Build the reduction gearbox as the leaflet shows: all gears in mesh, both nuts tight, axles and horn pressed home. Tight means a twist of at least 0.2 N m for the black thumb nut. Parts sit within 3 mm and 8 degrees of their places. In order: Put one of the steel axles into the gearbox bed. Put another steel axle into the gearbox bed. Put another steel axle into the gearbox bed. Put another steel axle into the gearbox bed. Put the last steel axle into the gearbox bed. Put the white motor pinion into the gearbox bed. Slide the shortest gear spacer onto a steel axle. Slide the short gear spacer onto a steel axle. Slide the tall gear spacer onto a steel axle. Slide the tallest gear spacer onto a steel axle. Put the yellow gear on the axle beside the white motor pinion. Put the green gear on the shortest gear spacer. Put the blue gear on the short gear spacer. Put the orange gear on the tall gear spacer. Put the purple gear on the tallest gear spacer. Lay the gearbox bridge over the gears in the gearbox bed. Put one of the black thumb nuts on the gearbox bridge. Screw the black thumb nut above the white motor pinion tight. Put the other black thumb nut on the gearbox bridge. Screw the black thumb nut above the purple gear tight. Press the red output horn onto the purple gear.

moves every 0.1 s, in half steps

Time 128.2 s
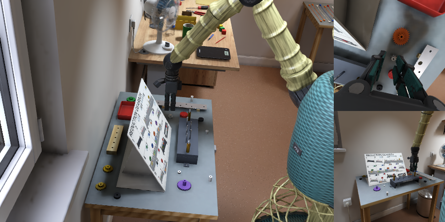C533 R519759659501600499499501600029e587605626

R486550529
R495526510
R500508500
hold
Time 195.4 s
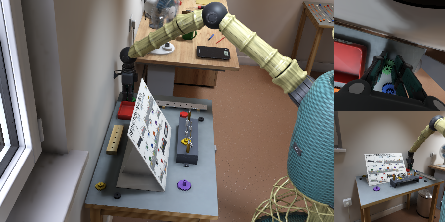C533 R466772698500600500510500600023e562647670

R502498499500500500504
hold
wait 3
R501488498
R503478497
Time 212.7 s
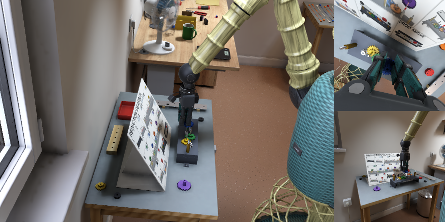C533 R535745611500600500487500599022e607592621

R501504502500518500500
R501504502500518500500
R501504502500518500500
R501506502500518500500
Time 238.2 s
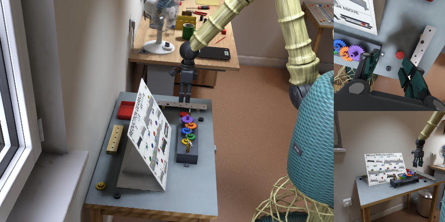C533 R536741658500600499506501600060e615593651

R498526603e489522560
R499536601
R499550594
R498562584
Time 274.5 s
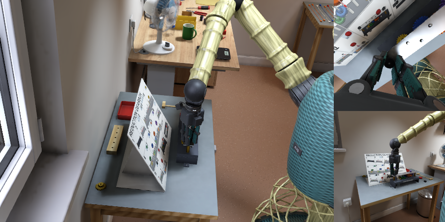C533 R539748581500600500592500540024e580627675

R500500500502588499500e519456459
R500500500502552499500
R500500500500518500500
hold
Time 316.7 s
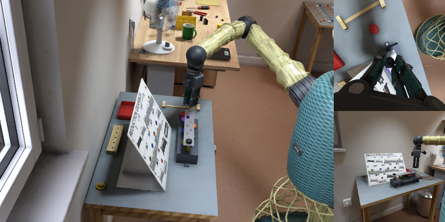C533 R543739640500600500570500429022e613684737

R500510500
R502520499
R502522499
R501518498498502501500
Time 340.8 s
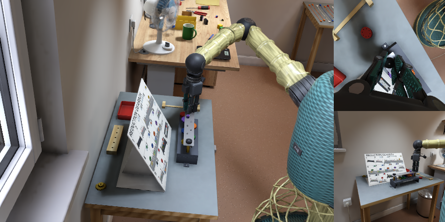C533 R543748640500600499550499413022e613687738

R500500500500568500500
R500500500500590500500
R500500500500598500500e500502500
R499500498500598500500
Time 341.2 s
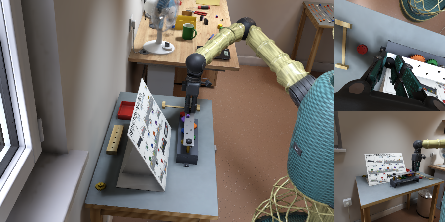C533 R543748640500600500484500401022e613686738

R499500498500598500500
R499500498499600498500
R500500500499600498500
R500500500500598500500e500502500
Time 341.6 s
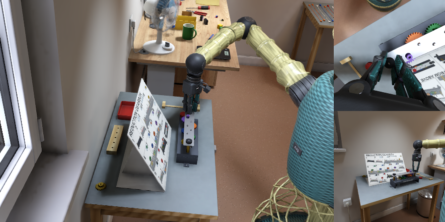C533 R543748640500600500427500432022e613685738

R500500500500598500500
R499500498500598500500
R499498498500600500500
R499498498500600500500
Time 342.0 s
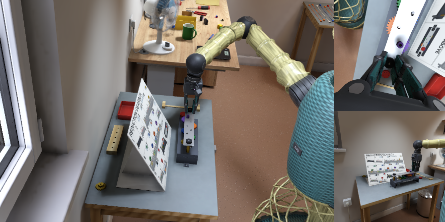C533 R543748640499600500401499511022e613684738

R499498498500598500500
R499498498499598498500e501500502
R500498500499600498500
R500498500500600500500
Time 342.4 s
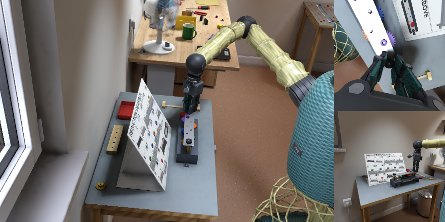C533 R543748640500600500435499576022e613684737

R499498498500598500500
R499498498500598500500
R499498498500600500500e501500502
R500498500500600500500
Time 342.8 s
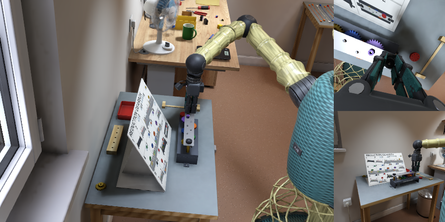C533 R543748640500600501496499600022e613682737

R500498500498598501500
R500498500498598501500
R499498498500598500500
R499498498500600500500e500498500
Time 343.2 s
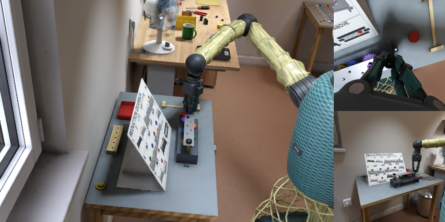C533 R543748640500600501572499569022e613680737

R499498498498600501500
R500498500498596501500
R500498500500592500500
R500498500500568500500
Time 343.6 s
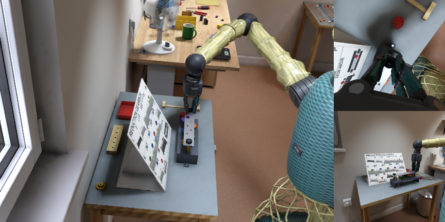C533 R543748640500600500600500506022e614680737

R500498500500530500500
hold
hold
R500498500500500500511
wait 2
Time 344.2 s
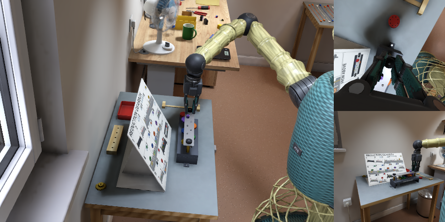C533 R543748640500600500600500499022e614679737

hold
hold
hold
R501500498500492500500
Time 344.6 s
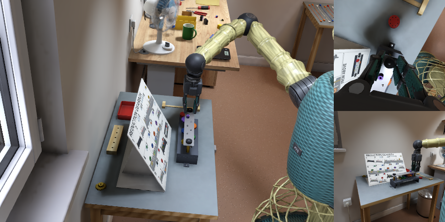C533 R543748640500600500600500500033e614679737

R501500498500458500500
R499498498500422500500e499508502
R500498500500406500500
R500500500500404500500
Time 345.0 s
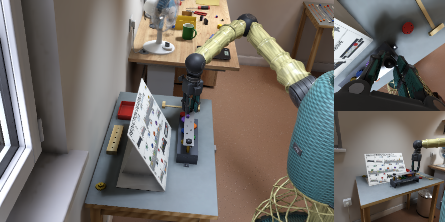C533 R543748640500600500584500555033e614681737

R501500498500402500500
R501500498501400502500e498508501
R500498500501400502500
R500500500500402500500
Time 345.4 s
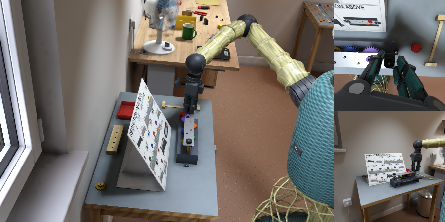C533 R543748640500600500523500597033e613682737

R499500498500402500500e498508501
R501500498500402500500
R502498499500402500500
R500498500501402502500
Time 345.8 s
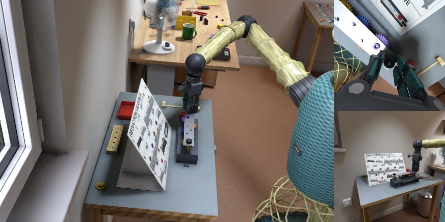C533 R543748640500600500450500587033e613683737

R500500500501400502500
R502500499500400500500e498510501
R502500499500402500500
R499500498501402502500
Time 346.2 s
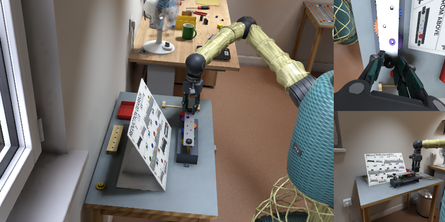C533 R543748640500600500407500538033e613684738

R499498498501402502500
R502498499500402500500
R500498500500400500500
R500500500501400502500e501508502
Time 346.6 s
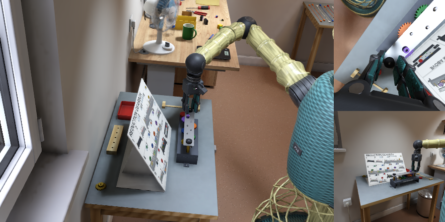C533 R543748640500600499411500455033e613685738

R501500498501402502500
R501500498500402500500
R499498498500402500500
R500498500501400502500e498510499
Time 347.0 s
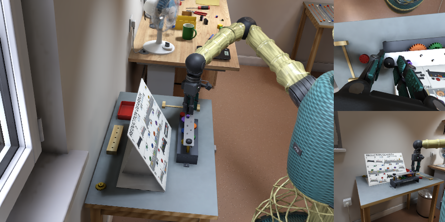C533 R543748640500600499457499410033e613685738

R500500500501400502500
R500500500500402500500
R501498498500404500500
R501498498500412500500
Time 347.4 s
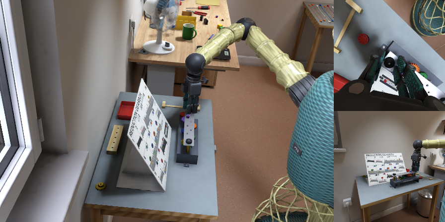C533 R543748640500600499531499405033e613686738

R500500500500444500500
R500500500500480500500
hold
R501498498500500500467
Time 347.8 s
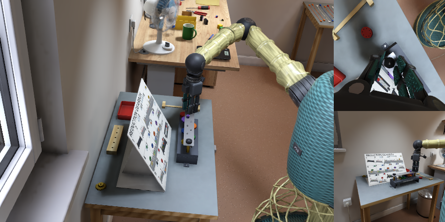C533 R543748640500600499554499416033e613686738

hold
R500500500
hold
R500500500500506500500
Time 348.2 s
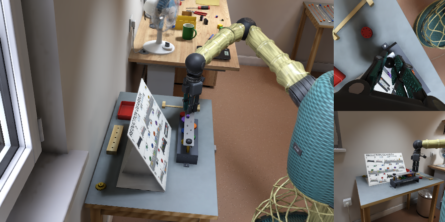C533 R543748640500600499553499415022e613686738

R500500500500536500500
R500500500500572500500
R500500500500590500500e500504500
R500500500500596500500
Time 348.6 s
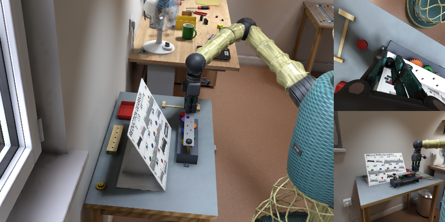C533 R543748640500600499502499400022e613686738

R499500498500598500500
R499500498500600500500
R499500498500600500500
R500500500499598498500
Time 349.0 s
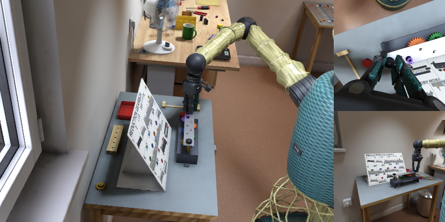C533 R543748640499600500432499427022e613685738

R500500500499598498500e498504499
R499500498500600500500
R499500498500600500500
R499500498500598500500
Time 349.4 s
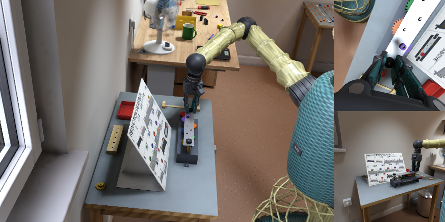C533 R543748640499600500400499493022e613685738

R499500498499598498500
R499500498499600498500
R499500498500600500500
R499500498500598500500e500498500
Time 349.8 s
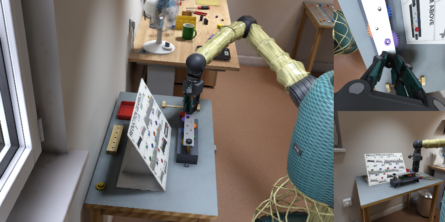C533 R543748640499600500423499564022e613683737

R499500498500598500500
R499500498499600498500
R499500498499600498500
R499500498500598500500e501500502
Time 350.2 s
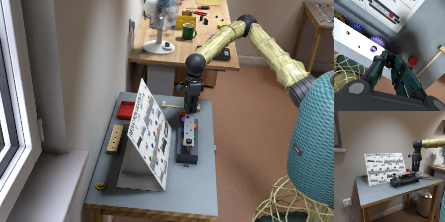C533 R543748640500600501479500598022e613682737

R500500500500598500500
R500500500500600500500
R499500498500600500500
R499498498500600500500
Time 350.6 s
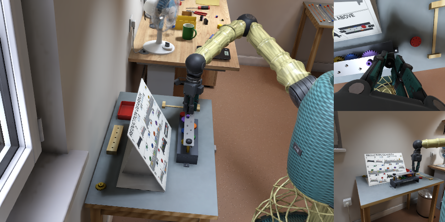C533 R543748640500600500559499581022e613681737

R499498498500600500500e500500500
R500498500500600500500
R500500500500598500500
R499500498500596500500
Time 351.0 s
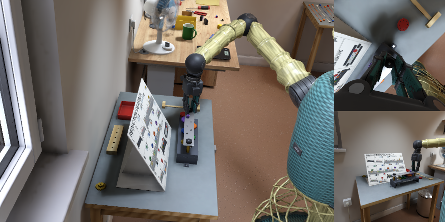C533 R543748640500600500596499529024e613680737

R499500498500568500500
R500500500500530500500
hold
hold
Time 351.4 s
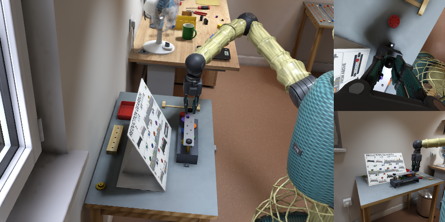C533 R543748640501600500600499499024e613679737

R499498498500532500500e501506504
R499498498500558500500
R499500498500542500500
hold
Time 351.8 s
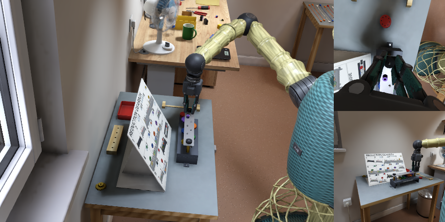C533 R543748640501600500596499472022e613679737

hold
R500500500500502500511
hold
hold
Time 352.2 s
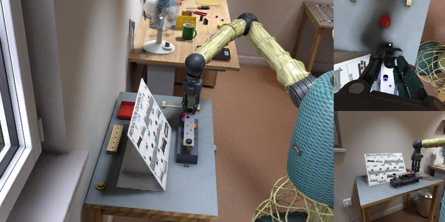C533 R543748640501600500596499471033e613679737

R501498498
hold
hold
hold
R500488500
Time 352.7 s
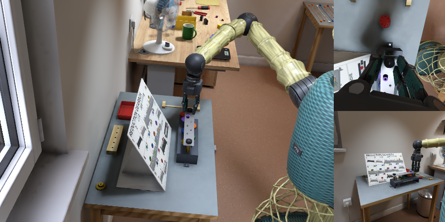C533 R543748640501600500596499471033e613679737

R500476500
R500466506500498500500
R498464515500496500519
R494472543500490500500
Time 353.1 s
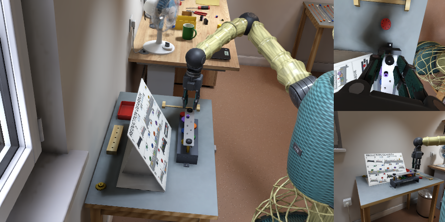C533 R543743641501600500596499472033e616679737

R489482568500482500500e537576533
R487506583500480500500e539598532
R486534584502480499500
R488562571502484501500
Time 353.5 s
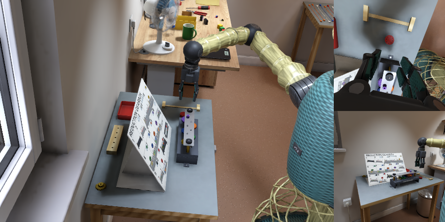C533 R540743659501600499599499486052e624698744

R491580555502486501500
R496588535
R497582518502496499500
R500558506
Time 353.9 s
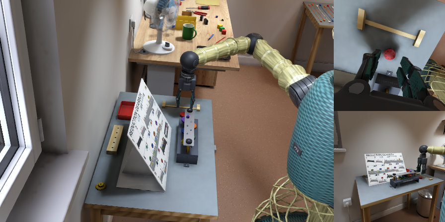C533 R539759667501600499600499493052e629710746

R502534501
R502514499
R499504498
hold
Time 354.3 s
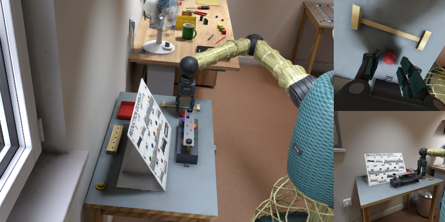C533 R539766668501600500600499494052e630711746

hold
hold
hold
R502516499
R503534497
